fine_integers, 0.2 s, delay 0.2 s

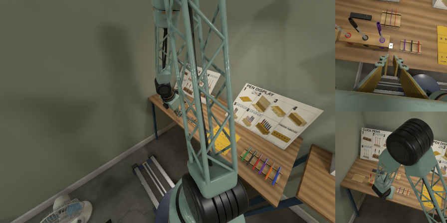R 488 -313 77, 0 -43 -90, -100 0 0, 16. Camera 45 157 684, 58 -47 -67, -63 -78 0
48769,-31305,7671,19760,-19789,4461,1600

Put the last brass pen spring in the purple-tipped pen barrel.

48415,-31813,4496,19786,-19833,4371,1550
